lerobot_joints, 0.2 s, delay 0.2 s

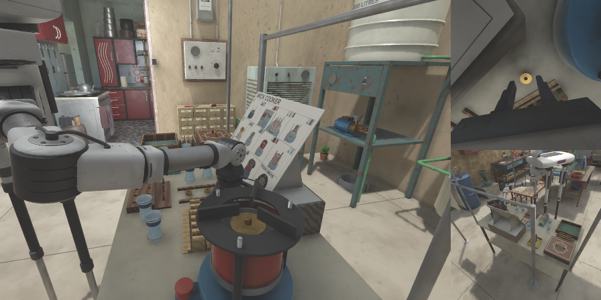R joints 34 84 -99 93 -97 81 -122, 762 118 41, 0 0 -100, 3 -100 0, 42. Torso joints 689. Base. Camera 885 -407 471, -24 91 -35, 97 26 2
{"j1.pos": 34.2, "j2.pos": 83.7, "j3.pos": -99.2, "j4.pos": 93.2, "j5.pos": -96.9, "j6.pos": 81.4, "j7.pos": -121.6, "grip.pos": 38, "t1.pos": 688.6, "forward.pos": 0.0, "left.pos": 0.0, "turn_left.pos": 0.0}

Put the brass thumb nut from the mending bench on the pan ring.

{"j1.pos": 33.7, "j2.pos": 81.7, "j3.pos": -101.3, "j4.pos": 91.7, "j5.pos": -98.8, "j6.pos": 79.2, "j7.pos": -122.0, "grip.pos": 38, "t1.pos": 688.6, "forward.pos": 0.0, "left.pos": 0.1, "turn_left.pos": 0.0}
